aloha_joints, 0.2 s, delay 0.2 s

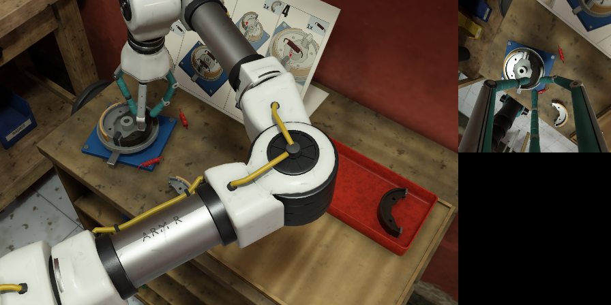R joints 106 41 -94 97 -77 84 -32, 536 -71 99, -2 17 -99, -5 -98 -17, 26, tips 0 -19 199, 17 9 199, -17 10 200. Torso joints 255. Base. Camera 43 -523 858, 52 28 -81, 47 -88 0
[1.850, 0.712, -1.636, 1.689, -1.344, 1.464, -0.551, 0.15, 0.000, -0.019, 0.199, 0.017, 0.009, 0.199, -0.017, 0.010, 0.200, 0.255, 0.000, 0.000, 0.000]

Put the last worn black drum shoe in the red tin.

[1.804, 0.744, -1.622, 1.695, -1.358, 1.439, -0.784, 0.15, 0.000, -0.020, 0.199, 0.017, 0.009, 0.199, -0.017, 0.010, 0.199, 0.255, 0.000, 0.000, 0.000]
